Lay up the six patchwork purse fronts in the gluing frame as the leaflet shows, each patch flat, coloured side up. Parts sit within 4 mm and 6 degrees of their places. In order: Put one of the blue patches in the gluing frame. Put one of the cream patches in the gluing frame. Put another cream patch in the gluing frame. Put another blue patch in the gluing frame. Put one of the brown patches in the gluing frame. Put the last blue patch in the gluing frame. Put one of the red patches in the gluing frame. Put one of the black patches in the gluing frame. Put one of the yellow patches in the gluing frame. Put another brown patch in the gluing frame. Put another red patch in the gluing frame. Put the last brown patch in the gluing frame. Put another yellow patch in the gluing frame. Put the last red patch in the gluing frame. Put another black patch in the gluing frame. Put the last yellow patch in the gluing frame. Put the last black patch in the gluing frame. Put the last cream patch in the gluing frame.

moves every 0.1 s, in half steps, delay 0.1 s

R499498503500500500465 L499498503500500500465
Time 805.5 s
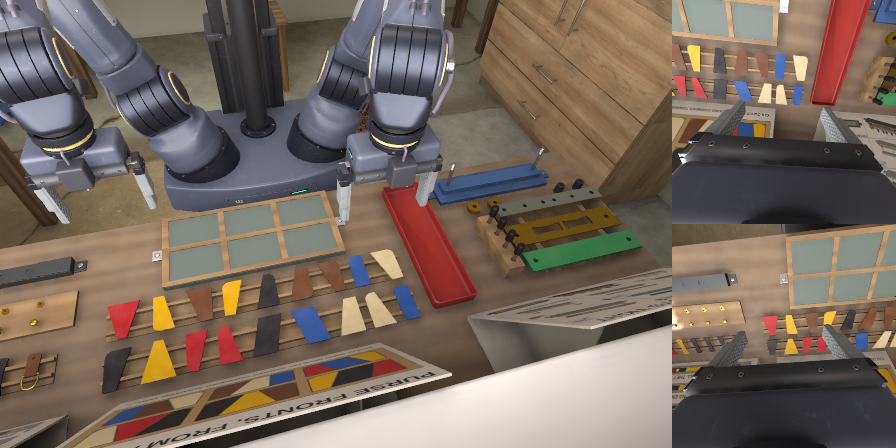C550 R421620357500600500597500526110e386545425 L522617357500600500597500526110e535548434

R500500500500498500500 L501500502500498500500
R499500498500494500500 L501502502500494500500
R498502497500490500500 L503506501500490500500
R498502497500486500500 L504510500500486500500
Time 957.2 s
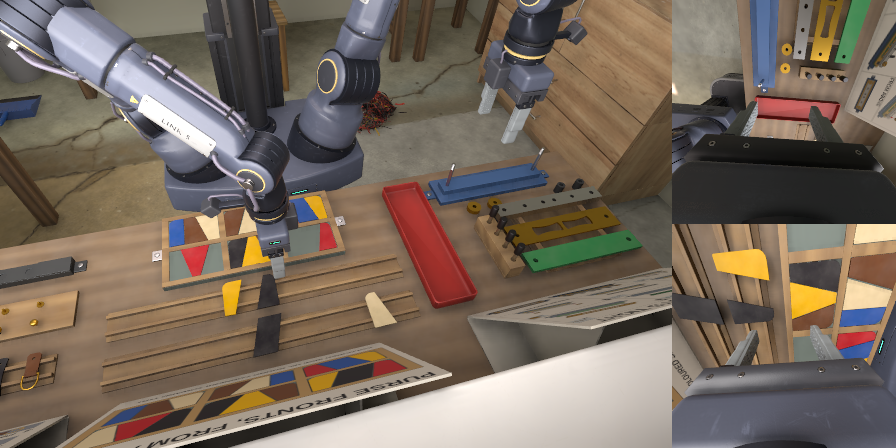C550 R478661363500600501474499597074e415558382 L575614405500600500526500403075e536545472

R498500404
R497500407497500499500
R497502417
R498504430
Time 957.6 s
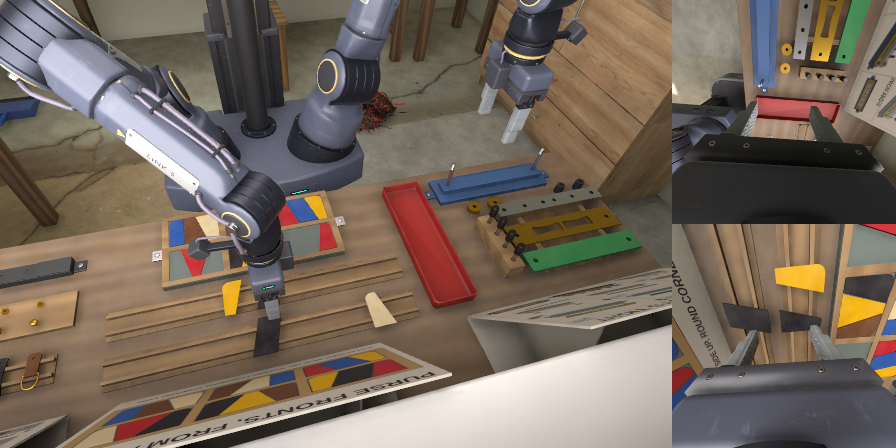C550 R477661343500600500474500597074e416564375 L575614405500600500526500403075e536545472

R498508444
R499510461
R499516472
R499518484
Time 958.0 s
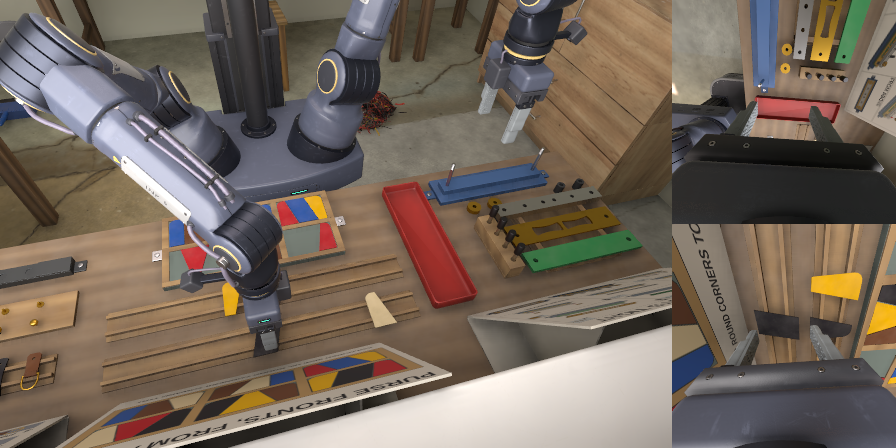C550 R477663332500600500474500597074e417569370 L575614405500600500526500403075e536545472

R500520493
R500518500
R498516501
R498510501
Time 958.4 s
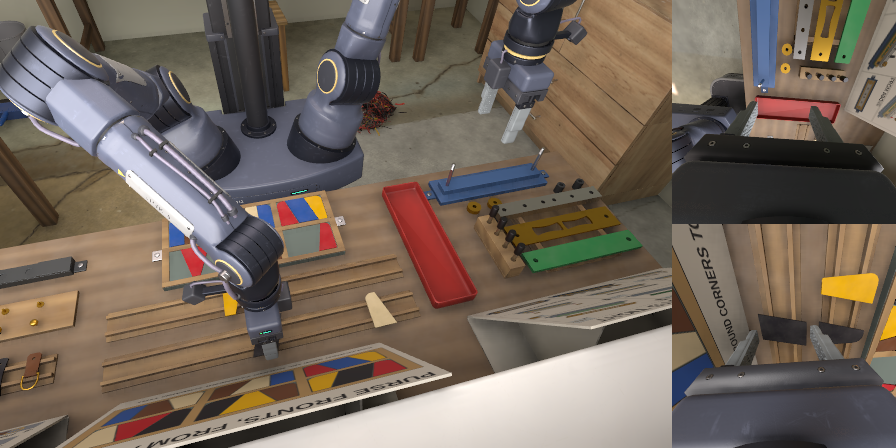C550 R477668331500600500474500597074e419572368 L575614405500600500526500403075e536545472

R497508502
R499506503
hold
hold
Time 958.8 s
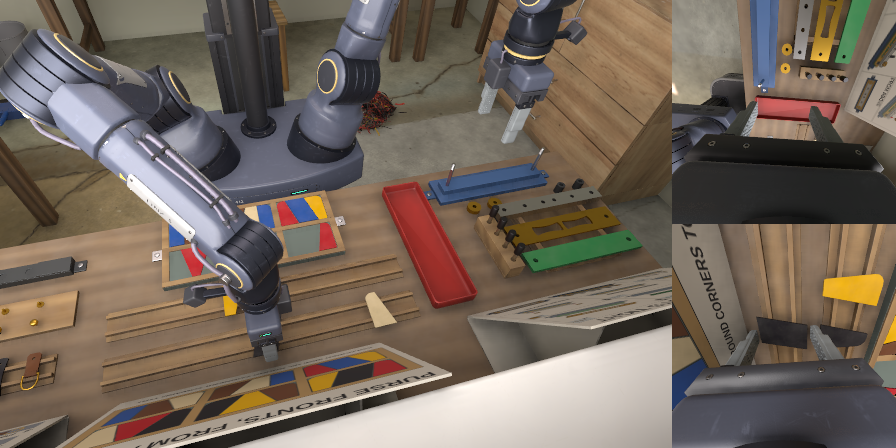C550 R477669331500600500474500597074e419572368 L575614405500600500526500403075e536545472

R498498501
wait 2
R498500501500500500490
hold
R498498501
hold
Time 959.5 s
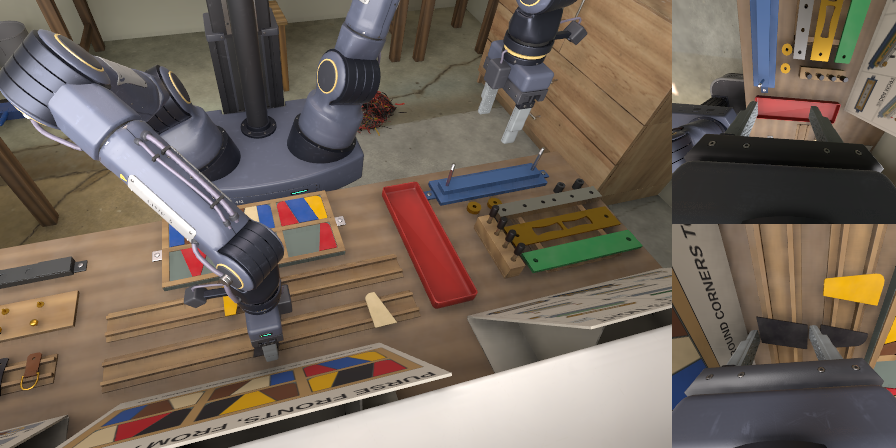C550 R477670331500600500474500597068e419573368 L575614405500600500526500403075e536545472

hold
hold
R498488501
R499476503
R500468504
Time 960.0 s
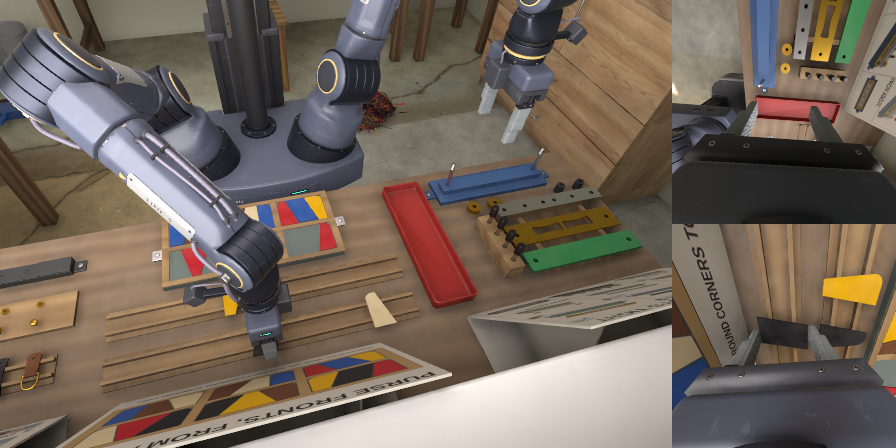C550 R477668331500600500474500597067e419572368 L575614405500600500526500403075e536545472

R504468510
R506472520
R508476535
R513484551
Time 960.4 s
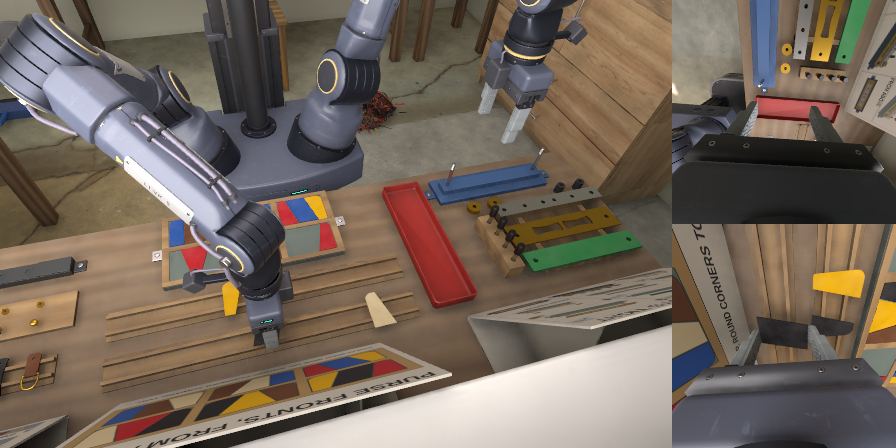C550 R478662334500600500474500597067e418569370 L575614405500600500526500403075e536545472

R519494566
R522498579
R524498589
R524496594
